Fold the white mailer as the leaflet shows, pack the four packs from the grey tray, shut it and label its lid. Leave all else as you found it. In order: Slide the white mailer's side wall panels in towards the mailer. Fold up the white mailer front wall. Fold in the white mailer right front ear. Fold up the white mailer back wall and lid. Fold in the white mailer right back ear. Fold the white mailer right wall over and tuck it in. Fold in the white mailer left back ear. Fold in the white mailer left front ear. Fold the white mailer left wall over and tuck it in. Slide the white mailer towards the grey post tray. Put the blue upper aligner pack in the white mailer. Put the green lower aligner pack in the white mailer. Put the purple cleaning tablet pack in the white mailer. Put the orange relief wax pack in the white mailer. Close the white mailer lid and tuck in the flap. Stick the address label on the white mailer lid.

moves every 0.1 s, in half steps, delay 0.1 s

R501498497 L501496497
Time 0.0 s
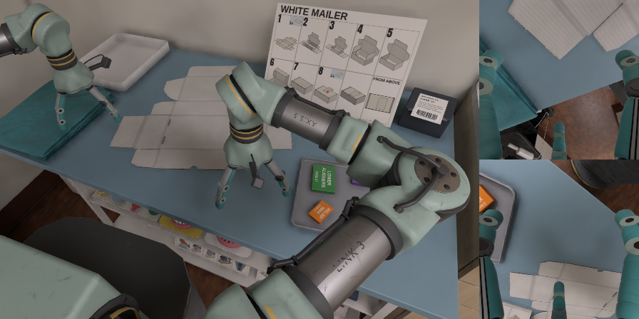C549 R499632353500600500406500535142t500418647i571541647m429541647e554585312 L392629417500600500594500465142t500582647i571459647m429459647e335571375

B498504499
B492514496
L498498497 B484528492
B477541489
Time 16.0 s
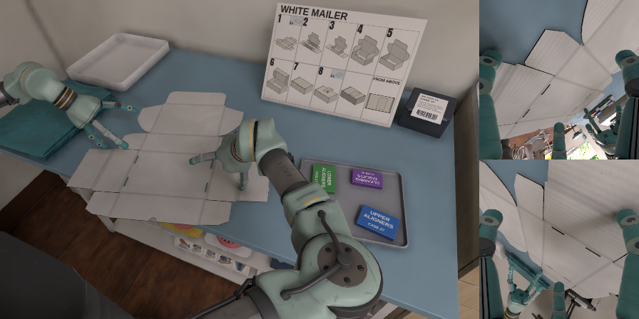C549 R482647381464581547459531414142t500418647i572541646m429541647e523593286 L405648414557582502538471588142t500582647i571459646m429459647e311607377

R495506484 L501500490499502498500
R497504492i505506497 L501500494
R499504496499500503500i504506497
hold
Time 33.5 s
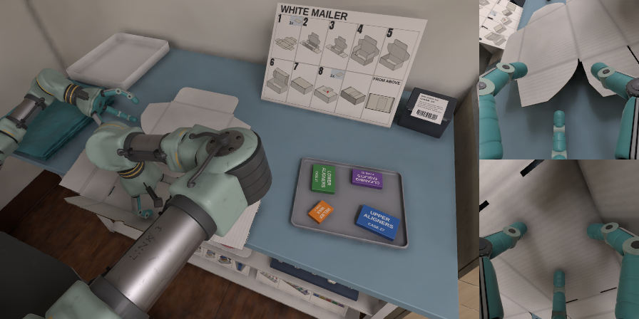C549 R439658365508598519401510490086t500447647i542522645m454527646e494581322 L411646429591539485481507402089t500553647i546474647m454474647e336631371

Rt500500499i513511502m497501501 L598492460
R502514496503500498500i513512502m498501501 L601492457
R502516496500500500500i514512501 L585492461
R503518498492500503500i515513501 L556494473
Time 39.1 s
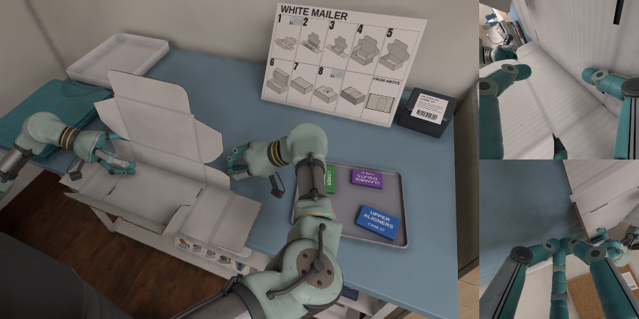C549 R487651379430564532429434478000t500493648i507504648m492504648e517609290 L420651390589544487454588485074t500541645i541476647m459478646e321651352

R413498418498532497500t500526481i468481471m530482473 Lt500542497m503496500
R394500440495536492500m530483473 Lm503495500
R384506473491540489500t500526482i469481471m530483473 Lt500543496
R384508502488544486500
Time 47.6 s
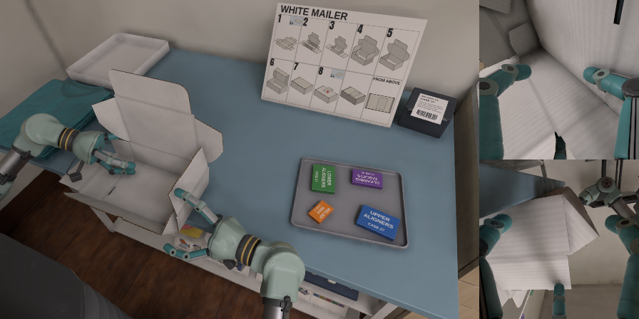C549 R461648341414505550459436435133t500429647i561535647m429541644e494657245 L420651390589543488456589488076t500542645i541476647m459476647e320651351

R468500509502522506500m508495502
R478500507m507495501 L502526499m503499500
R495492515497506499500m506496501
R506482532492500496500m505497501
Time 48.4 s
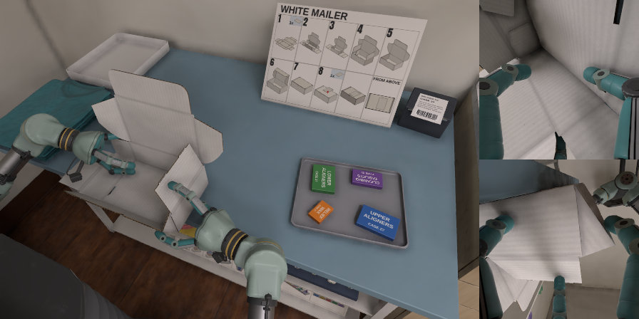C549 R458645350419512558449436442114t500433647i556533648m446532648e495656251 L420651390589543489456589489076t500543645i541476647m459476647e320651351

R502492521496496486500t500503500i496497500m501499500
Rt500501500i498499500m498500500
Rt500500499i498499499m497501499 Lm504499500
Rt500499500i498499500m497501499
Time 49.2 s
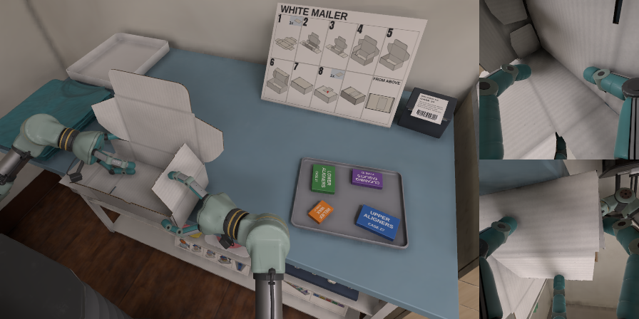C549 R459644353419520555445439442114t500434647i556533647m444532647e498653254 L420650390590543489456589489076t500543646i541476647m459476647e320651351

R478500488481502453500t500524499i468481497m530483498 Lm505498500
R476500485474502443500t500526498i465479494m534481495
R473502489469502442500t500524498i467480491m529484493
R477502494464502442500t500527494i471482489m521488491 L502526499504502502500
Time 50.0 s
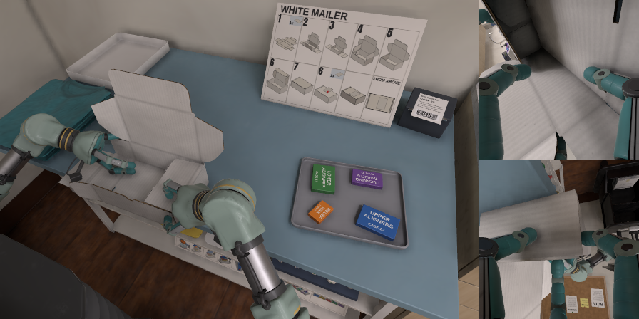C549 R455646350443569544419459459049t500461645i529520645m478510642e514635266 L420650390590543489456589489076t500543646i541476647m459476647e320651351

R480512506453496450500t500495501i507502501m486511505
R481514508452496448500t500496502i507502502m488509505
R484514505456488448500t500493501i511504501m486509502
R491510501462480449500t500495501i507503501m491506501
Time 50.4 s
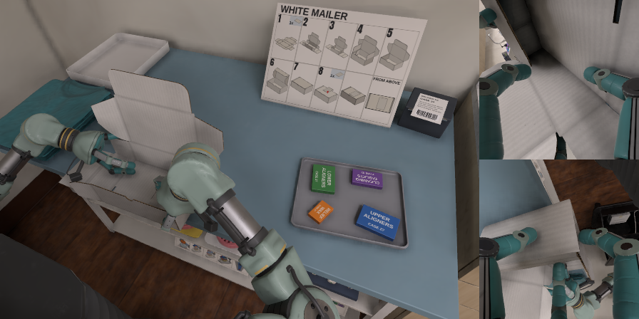C549 R453647350463590525410472467062t500459646i532519646m467519646e515621285 L420650390590543489456589489076t500543646i541476647m459476646e320651351

R498508497469466453500i503502500m493504500
R506506494478454459500t500498500i499500500m496502500
R512508497485450467500t500500499i495498500 Lm505498500
R520512506491452472500t500501500i495497500
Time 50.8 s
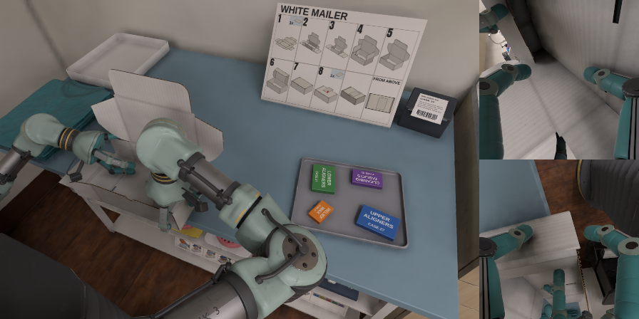C549 R453649349486599505410489458078t500454647i538522647m456525647e511608300 L420650390590543489456589489076t500543646i541476647m459476646e320651351

R525524517496466479500t500501500i490494500m501500500e481506522
R532536527499480484500i490494500m501501500e482530509
R530538528t500501500i498498499m502499500e487536502 Lm505499500
R525530520501498494500t500506499i495497498m508494500
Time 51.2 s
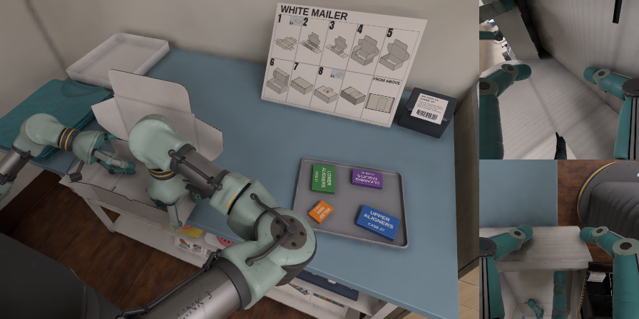C549 R457652351498600500420498440073t500455647i531517647m455527646e508607304 L420650390590543489456589489076t500543646i541476647m459476646e320651351

R518516510
Rt500507499i495498498m509494499
Rt500506500i495498499m508495499
Rt500505500i496498499m508495499
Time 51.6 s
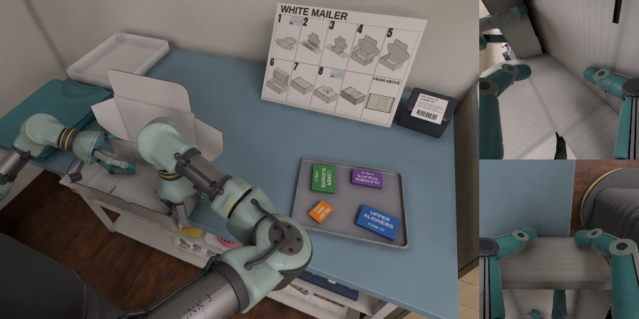C549 R460656353500600500421500439061t500461646i526515645m460524646e508611304 L420650390590543489456589489076t500543646i541476647m459476647e320651351

Rt500504500i496497500m507495500
Rt500504500i496497500m507495499
Rt500504500i496498500m507495499
Rt500504500i496498500m507495499
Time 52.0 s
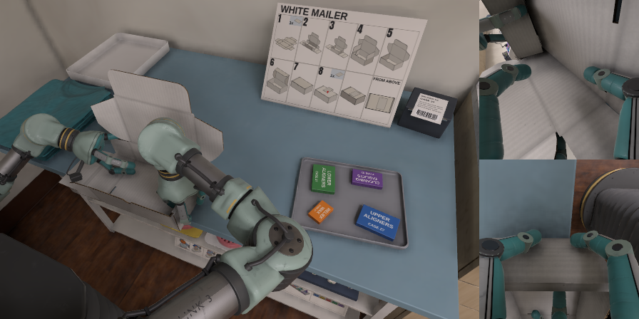C549 R460656353500600500420500439049t500467646i521512645m465521646e508611304 L420650390590543489456589489076t500543646i541476647m459476647e320652351

Rt500504500i497498500m507496499
Rt500504500i497498500m507496499
Rt500504499i497498499m507496498 Lt500541496
Rt500504499i496498499m508495498
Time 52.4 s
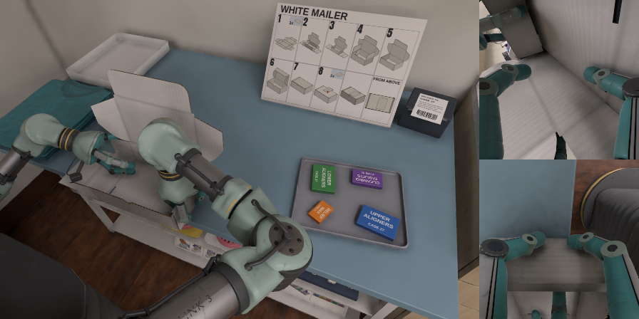C549 R460656353500600500420500439040t500472646i517510645m469518646e508611304 L420650390590543489456589489076t500543646i541476647m459476647e320652351

Rt500504499i494497498m509495498
Rt500504499i494497498m509495498
Rt500505499i493496498m509495498
Rt500505498i492496497m509494497
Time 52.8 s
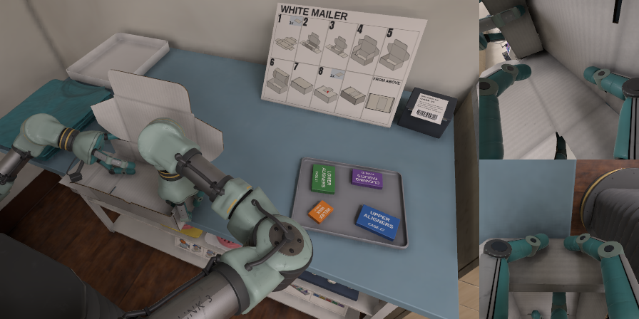C549 R460656353500600500420500439028t500478644i513507644m475515645e508611304 L420650390590543489456589489076t500543646i541476647m459476647e320651351

Rt500506499i491496497m510494497
Rt500506499i490496496m510494497
Rt500505499i490496496m510494497 Lt500540496
Rt500506498i489496495m510494496
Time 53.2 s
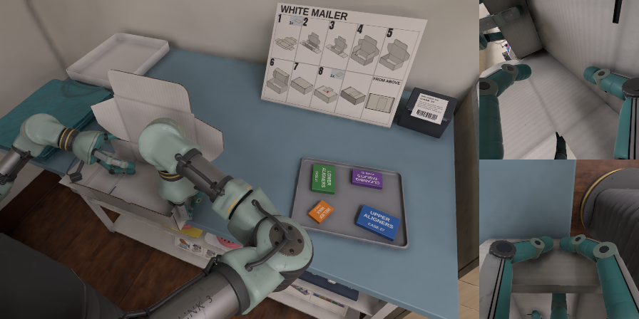C549 R460656353500600500420500439016t500484643i510503643m481511644e508611303 L420650390590543489456589489076t500543646i541476647m459476647e320651351

R498496501t500507498i488496494m511494495
R498494501t500507498i487496494m512493495
R498492501t500508497i486496493m512493494
R497490502t500508496i485495492m513493493
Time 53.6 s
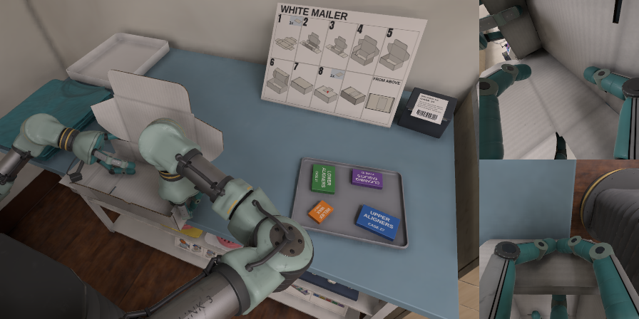C549 R461656353500600500420500440008t500488643i506500642m485509643e508611303 L420650390590543489456589489076t500543646i541476647m459476647e320651351

R497490502t500510496i484494491m513493493
R497488502t500510495i483494489m514492492
R497488502t500511494i482493488m515492491
Ri481493487m515491490
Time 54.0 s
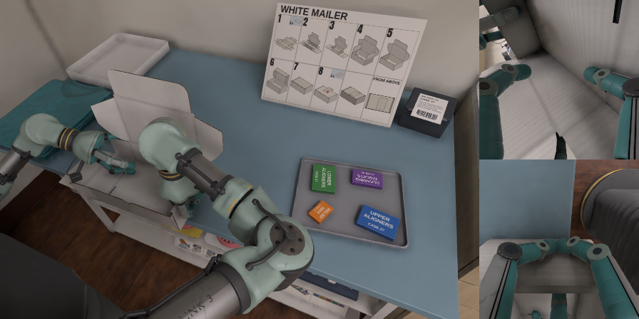C549 R461655353501600500420500440005t500489643i506500643m487508643e508610304 L420650390590543489456589489076t500543646i541476647m459476647e320652351

Rt500512493i481492486m516490489
Rt500513493i480492486m517490489
Rt500513492i479492484m518490488
Rt500514491i478491483m519489487
Rt500515491m520489486
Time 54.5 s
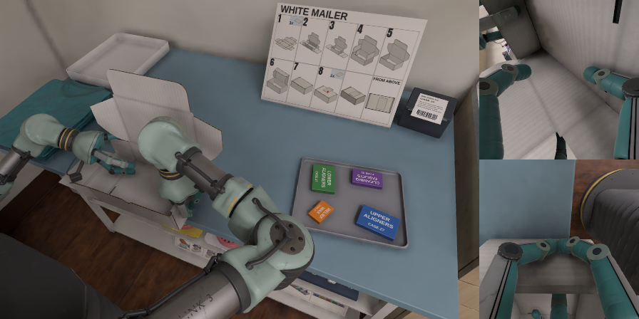C549 R461655353501600500420500440004t500490643i505499643m487507643e508610304 L420650390590543489456589489076t500543646i541476647m459476647e320652351

Ri477490482m521488486
Rt500516490i476490481m521488485
R497496502
R498504501
R498506501t500512493i480492485m518490488
Rt500499499i497502496m506497497 Lt500539496
Rt500485503i515512503m492505503
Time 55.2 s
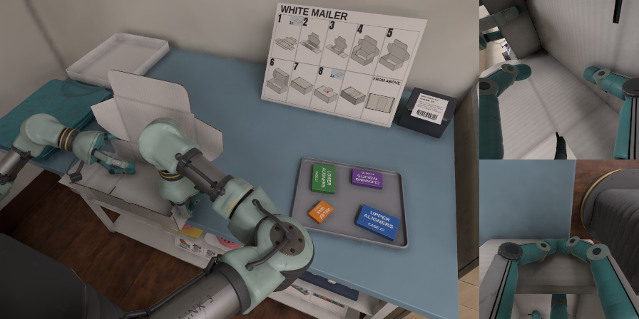C549 R461656353500600500420500440004t500490643i505500643m487508643e508610304 L420650390590543489456589489076t500543646i541476647m459476647e320651351

Rt500481504i520515504m487507504 Lm505499501
Rt500481503i521516504m486508503
Rt500492501i512509502m489506502 Lm505499500
Rt500499500i504503500
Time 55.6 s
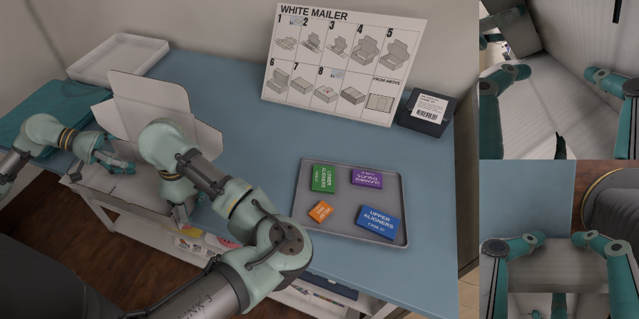C549 R460656353500600500420500439044t500470647i525514646m474515647e508610304 L420650390590543489456589490076t500543646i541476647m460476647e320651351

Ri499499500
R502472503
R504432509m502499499 Lm504499499
R502394518m503498499 Lm503499499
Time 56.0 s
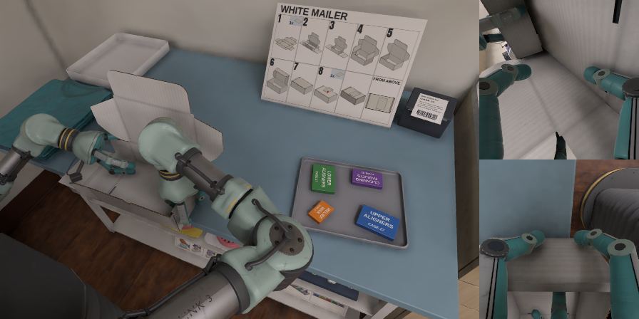C549 R460654353500600500420500439048t500470647i526515646m469518648e508610304 L420650390590543489456589490076t500543646i541476647m460476647e320652351

R496376527m504497499e497396535
R484404530m505497499e483420540
R473452528e475466535
R470498520
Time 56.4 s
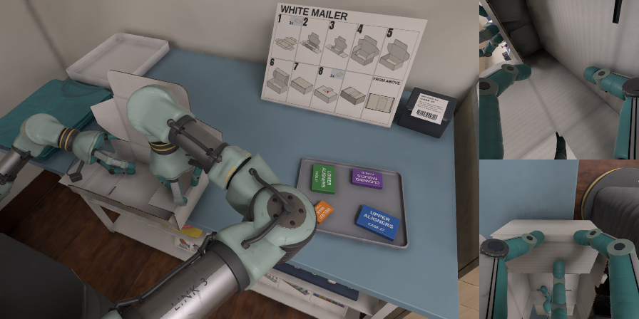C549 R460638357500600500420500440045t500470647i526514647m473515647e508596308 L420650390590543489456589490076t500543646i541476647m460476647e320651351

R479524512
R489528505
R498522501 Lm503500500
hold
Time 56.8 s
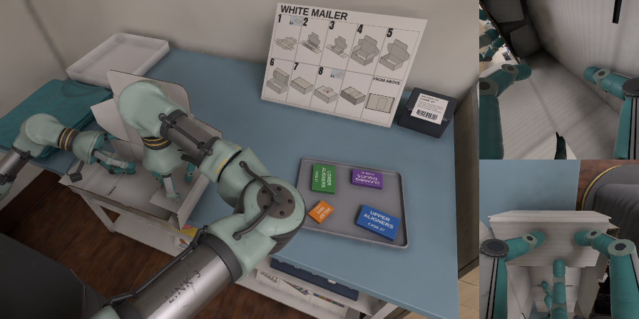C549 R456639359501600501420501439043t500471646i526515646m475515646e505596311 L420650390590543489456589490076t500543646i541476647m459476647e320651351

hold
R503518498502504503500t500502500i498499500m503498499
R507512496517518503500t500505499i494496499m507496498
R510506493534534504500t500509498i489493497m512493496
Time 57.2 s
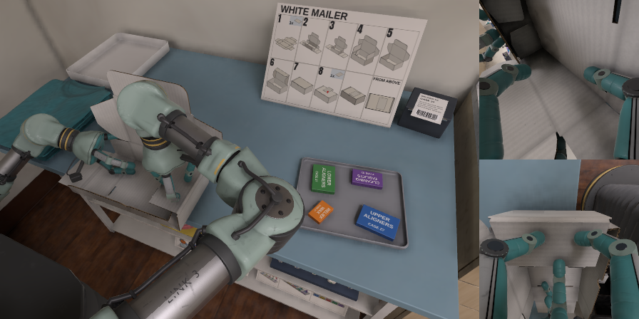C549 R456639359501600501420501440042t500471646i526515645m476514646e505596312 L420650390590543489456589490076t500543646i541476647m459476647e320651351

R513500491542550501500t500511496i485491495m513492494
R516496492540562500500t500495501i504501503m494504502
R515494490533570500500i510506506e521496474 Lm503500499
R497500499493488500500t500492503i514508506 L500498500500500500500
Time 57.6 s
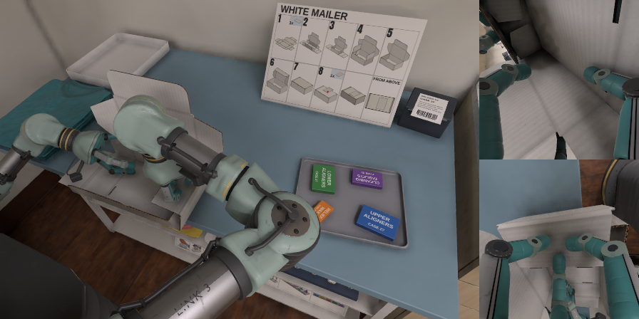C549 R458639359503598520408511463026t500476645i516509643m482510644e509598306 L420650390590543489456589490076t500543646i541476647m459476647e320651351

R492506503i514507505
Ri516508506 L500500500t500538496m503499500
Ri517508505 Lt500533496
Ri517509505 Lt500530496m502498500
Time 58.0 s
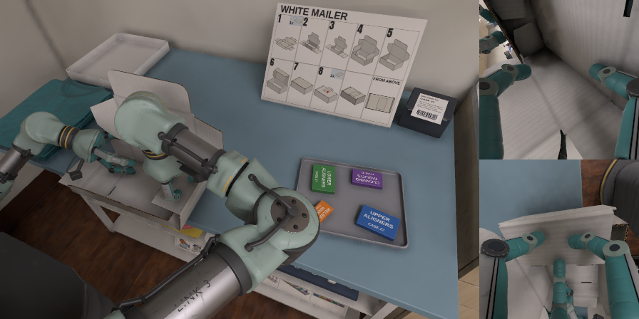C549 R458638359502599515411508455037t500471647i519511644m475515646e509597307 L420649390590541488457590489080t500551646i541476647m460477646e321651351

Ri518510505 Lt500515500i491505499m509504499
Ri519511505 Lt500494500i478512495m522512495
R500506493500506500500i519511505 L496516498t500491500i477513494m523513494
R503508491507524500500i520512505 L496522498503500505500t500497500i494504498m510506498
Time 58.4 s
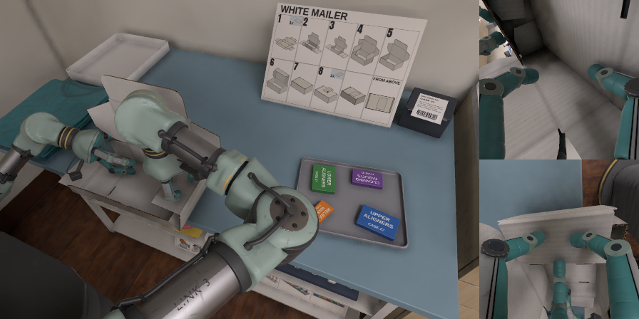C549 R457638359502599515412508454039t500471647i522512645m475515646e509597307 L420650390590542488457590489060t500547646i527484644m470481645e320651351

R508510487514544500500i519511505 L498526497503500505500t500507500i516491503m487493502
R513512484521558498500 L498532494504500507500t500513501i527485505m475486504
R515514483522564500500i517510505 L499536496504500507500t500517501i522487502m476486502
R516514485517566503500i518510505e512500485 L499536496t500520501i512493500m482490500
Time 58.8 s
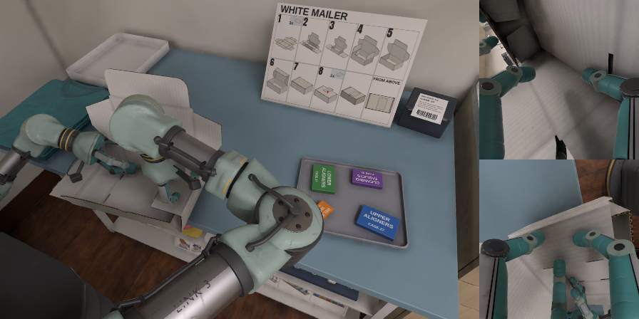C549 R459638358506598521404511474041t500471647i524514645m475515646e510595306 L420651390589544489455589491073t500540646i541477647m459476647e320651351

R516516487512562514500t500501499i508504503m500499500 Lt500525500m489494499
R515520490506544534500t500505499i500498501m505497499 Lt500529500
R514522493506528556500t500508498i495495499m509495497 L499532498t500533499
R518522495508516571500t500499501i505501503m499500501 Lt500537498m500500499
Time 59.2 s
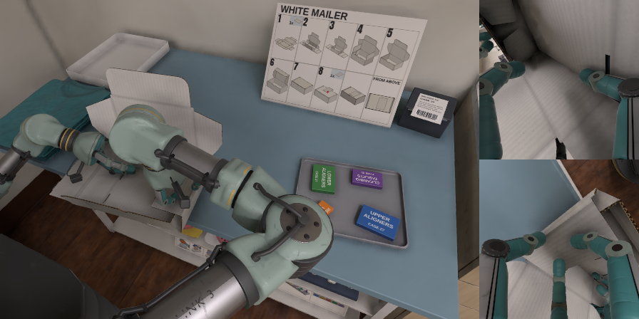C549 R460638356503597525400502504034t500474646i519512643m478513646e513595303 L419652389588546490453588493088t500538646i548472646m445469646e320650352

R521522498512510576500i508503504m496502501 Lt500541497m502501500
R519522500513508578500t500496501i511505506 Lt500544496m503502500
R514524500510504577500t500497500i514505506e514602393 Lt500547495m504502501
R513522501505502573500t500499500i516504507 Lt500550494m504502501
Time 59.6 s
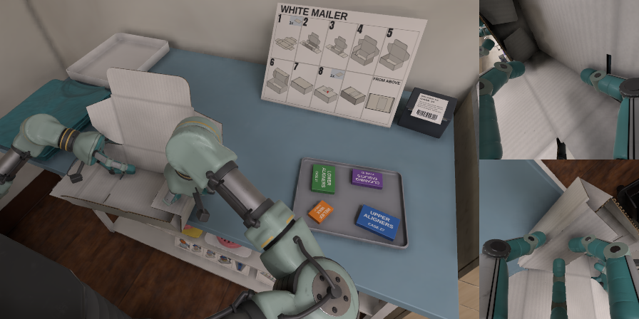C549 R462640356463588531410458509036t500472647i516516644m476514646e520612283 L420651389588546490453588493087t500539645i548472646m448470646e320651352

R506520498494496564500t500495500i521506505m496503500 Lt500551493m504502501
R496514498474484544500t500496500i523505505 Lt500552493m504502500
R485508495457470526500t500495500i523503503m495503500 Lt500553492m503501500
R476502492450458511500t500494500i521501501m494503500
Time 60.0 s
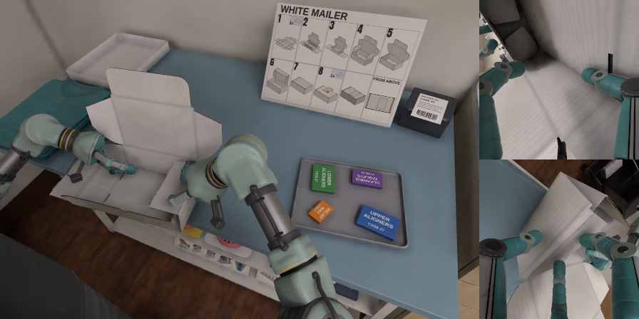C549 R462642355440576525424436510053t500467647i530525648m473516646e519619277 L420651389589545490454588492085t500540645i548472646m452472647e320651352

R470496486455454501500t500494500i516498499m495503500
R467494476475456490500t500493500i506498498m493503500
R466496467495460482500t500492500i497500498m491504500
R466498463515468476500i493500499m492503500
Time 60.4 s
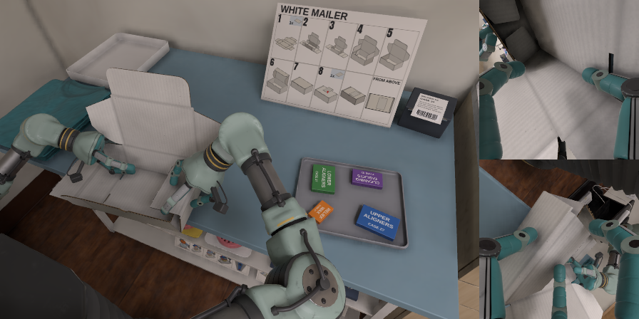C549 R457642351438578493421438504074t500458647i545522647m464521646e516611291 L420651389589545490454588492085t500541645i548472646m453473647e320651352

R466500460530478473500t500493500i496502500m492504500
R472502461548490471500
R477506465561500472500t500498500i499500500m501500500e515542435 Lm500499500
R482510473571510480500t500503499i496498499m504498500e512566413
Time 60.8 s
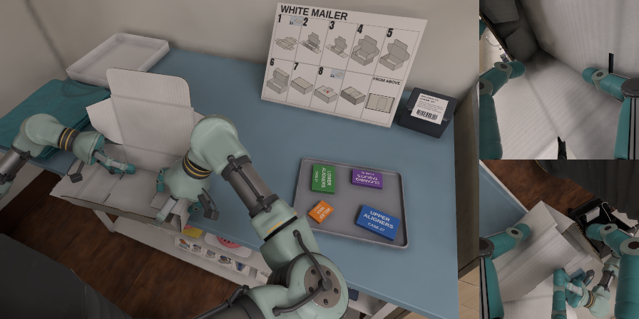C549 R454642346449586501414450488082t500450647i541524647m457525646e517611289 L420651389589545490454588492085t500541645i548472646m453473647e320651352

R490510485574514489500t500512498i487492497m514492498e504584397
R496512493575516498500t500522496i476486493m525486494e495596383 Lm499500500
R501510502570514504500t500528493i470483488m531482488e484598381
R507510514561514513500t500519495i480488492m520489492
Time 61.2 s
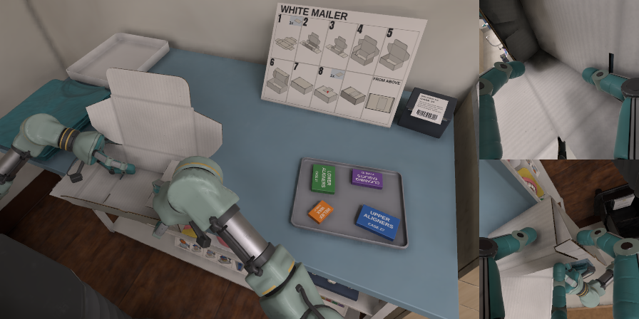C549 R453645344456580541410463476037t500466644i520512641m480512641e518626271 L420651389589545490454589492085t500541645i548472646m452472647e320651352

R513508523547512517500t500516497i490493498m508495499
R509504525t500509500i503499505m494502506 Lm499499500
R503504522515506509500t500504501i508502506m488504507
Rt500501501i508501504m488505505
